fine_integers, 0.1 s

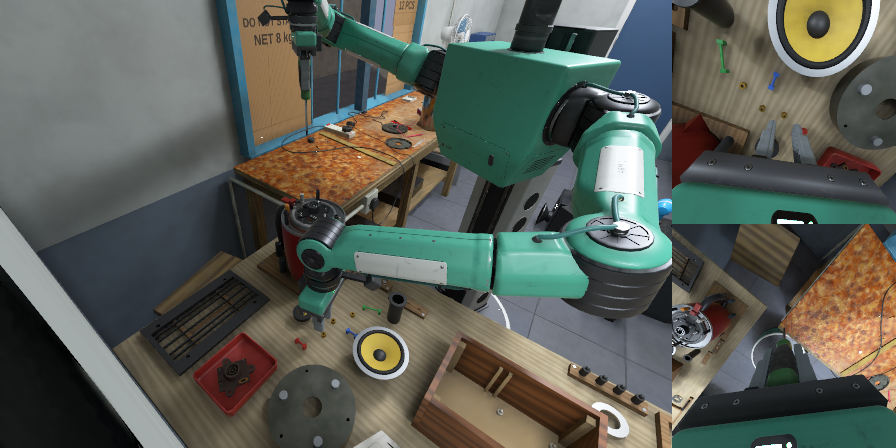R 499 -296 401, 0 0 -100, -26 -97 0, 29. L 668 175 59, 0 0 -100, 78 63 0, 24. Base. Camera 837 515 602, -39 -69 -61, -88 46 4
49902,-29574,40141,31109,-4048,-37,2896,66770,17453,5852,-13517,-28326,-22,2376,0,0,0

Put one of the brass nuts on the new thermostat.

49882,-29579,40172,31112,-4047,-33,0,66639,17416,4264,-13016,-28547,-23,1876,4,-6,-3
